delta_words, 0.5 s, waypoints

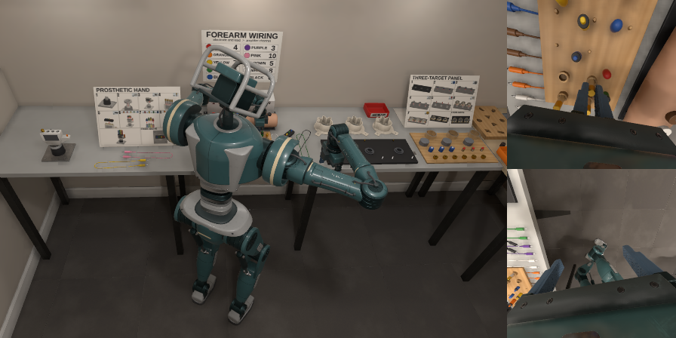R 386 1098 1115, 0 100 0, 30 0 -96, 110. L 103 1260 1530, 0 100 0, -5 0 100, 12. Base. Camera 2120, 4 71 71, 100 -6 0

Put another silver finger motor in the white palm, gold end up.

R right 0 L left 5 up 47 close 12 B500500500
